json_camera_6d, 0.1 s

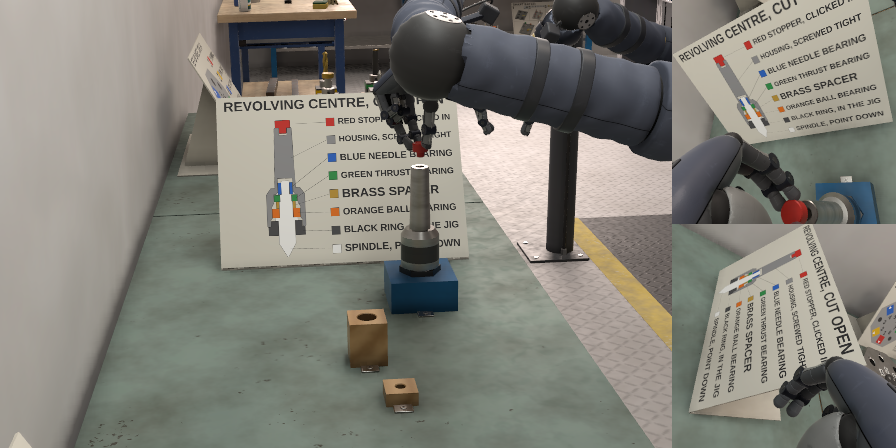R 288 -164 1760, 3 95 30, -92 -9 37, 47, tips 15 16 124, 24 78 126, 6 78 125, -10 40 66, -21 39 59. L 121 -124 1537, 13 98 14, 53 5 -85, 15, tips 15 -28 124, 23 -58 125, 6 -58 125, -11 -43 56, -22 -41 51. Base. Camera 609, -3 -95 -31
{"right": {"position": [0.288, -0.164, 1.760], "rotation": [-0.385, 0.290, -0.876, -0.923, -0.091, 0.375], "gripper": 0.047, "thumb": [0.015, 0.016, 0.124], "index": [0.024, 0.078, 0.126], "middle": [0.006, 0.078, 0.125], "ring": [-0.010, 0.040, 0.066], "little": [-0.021, 0.039, 0.059]}, "left": {"position": [0.121, -0.124, 1.537], "rotation": [0.839, -0.183, 0.513, 0.529, 0.053, -0.847], "gripper": 0.015, "thumb": [0.015, -0.028, 0.124], "index": [0.023, -0.058, 0.125], "middle": [0.006, -0.058, 0.125], "ring": [-0.011, -0.043, 0.056], "little": [-0.022, -0.041, 0.051]}, "base": [0.000, 0.000, 0.000]}

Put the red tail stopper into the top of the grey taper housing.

{"right": {"position": [0.288, -0.164, 1.760], "rotation": [-0.385, 0.290, -0.876, -0.923, -0.091, 0.375], "gripper": 0.047, "thumb": [0.015, 0.016, 0.124], "index": [0.024, 0.078, 0.126], "middle": [0.006, 0.078, 0.125], "ring": [-0.010, 0.040, 0.066], "little": [-0.021, 0.039, 0.059]}, "left": {"position": [0.121, -0.123, 1.537], "rotation": [0.839, -0.186, 0.512, 0.529, 0.050, -0.847], "gripper": 0.001, "thumb": [0.016, -0.038, 0.121], "index": [0.023, -0.054, 0.124], "middle": [0.006, -0.054, 0.123], "ring": [-0.011, -0.043, 0.056], "little": [-0.022, -0.041, 0.051]}, "base": [0.000, 0.000, 0.000]}
